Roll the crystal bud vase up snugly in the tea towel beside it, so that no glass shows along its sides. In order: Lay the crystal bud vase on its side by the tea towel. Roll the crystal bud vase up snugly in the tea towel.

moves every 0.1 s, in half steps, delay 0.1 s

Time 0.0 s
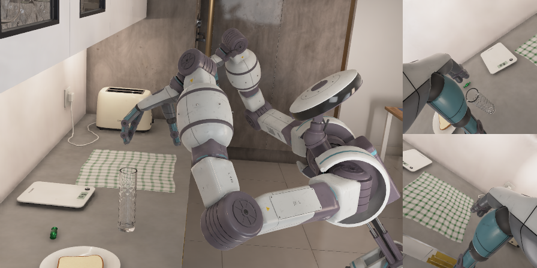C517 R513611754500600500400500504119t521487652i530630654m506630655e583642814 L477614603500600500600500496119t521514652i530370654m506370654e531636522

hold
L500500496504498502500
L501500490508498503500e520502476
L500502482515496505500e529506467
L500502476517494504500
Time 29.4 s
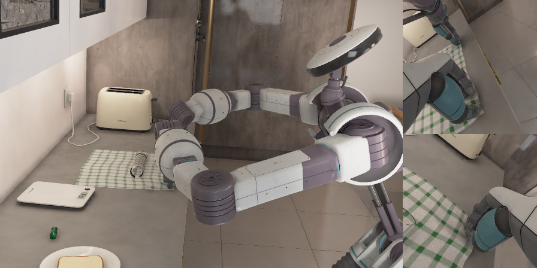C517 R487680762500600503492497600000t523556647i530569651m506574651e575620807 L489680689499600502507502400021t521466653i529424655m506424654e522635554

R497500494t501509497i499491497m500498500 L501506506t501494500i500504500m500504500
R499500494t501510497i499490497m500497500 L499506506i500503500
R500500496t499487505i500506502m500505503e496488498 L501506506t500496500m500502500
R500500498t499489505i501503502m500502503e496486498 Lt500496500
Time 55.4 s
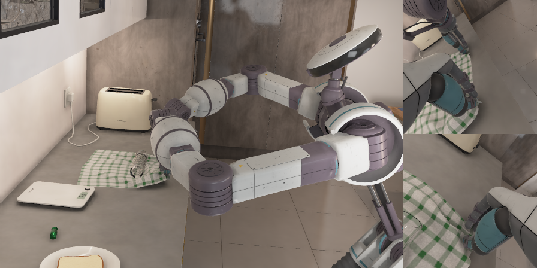C517 R485680759500600498501502600014t522543652i529576653m506580653e570600804 L485669690499600503507503400000t523450652i532434655m506439652e520629556

Rt500501500i501500500m500501500 L500500500
Rt500498501i501502501m500501501
Ri500501501
Rt500504499i500498500m500499500
R500508498t501512496i500493498m500496499
R500508498500500500500t502519493i500488496m500493498
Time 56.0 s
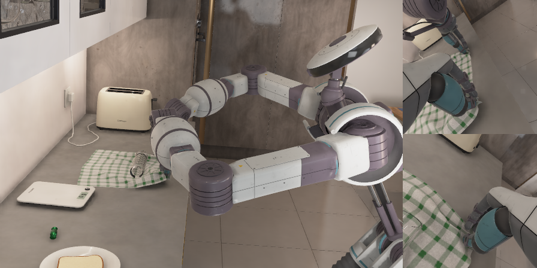C517 R485680759500600498501502600011t522545652i530574653m506578653e570600804 L485669690499600503507503400000t523450652i532434655m506439652e520629556

Rt502517493i500489496
R502504498502500500500m500496499
R502504496t502511496i499491497
Rm500498500
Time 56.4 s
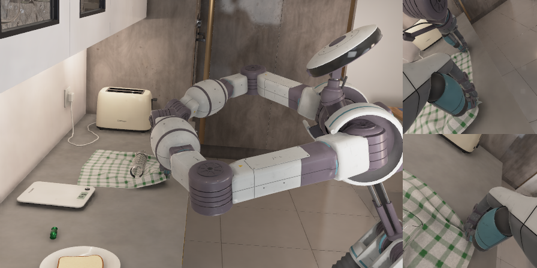C517 R485680759500600498501502600000t522557648i530568652m506572651e570600804 L485669690499600503507503400000t523450652i532434655m506439652e520629556

R500504498i499490496m500498500
R502504498t503511496i500488496m500498500
Rm500498500
hold
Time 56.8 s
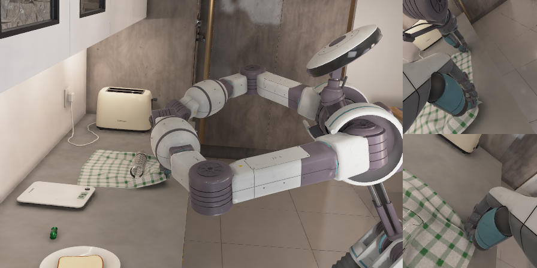C517 R486680758500600499501501600000t521558648i530569652m506569651e569600804 L485669690499600503507503400000t523450652i532434655m506439652e520629556

Rt503512495i499487495m500497499
R498500500t503513495
R498496500
R498488500i499486495
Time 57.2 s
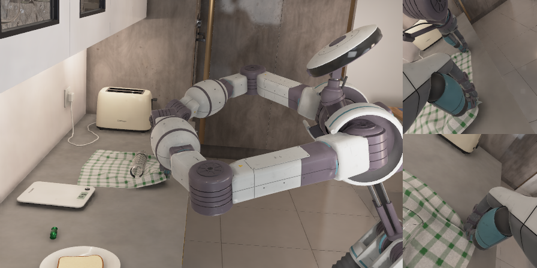C517 R486680758500600499501501600000t521558649i530569653m506568652e569600804 L485669690499600503507503400000t523450652i532434655m506439652e520629556

R498482500
R498478500e498484496
R498480500t504513494i499485494m500498499
R496480500
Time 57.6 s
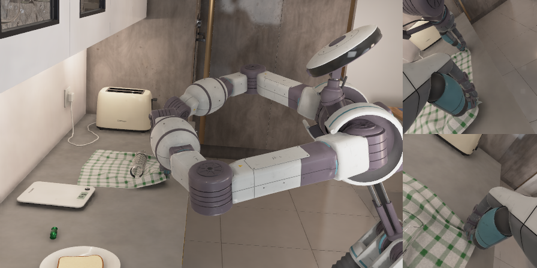C517 R485677758500600499501501600000t520558649i530569654m506567651e569599804 L485669690499600503507503400000t523450652i532434655m506439652e520629556

R496482500m500498500
R494480501502500500500t504514494
R494482501
R494486501i500485494
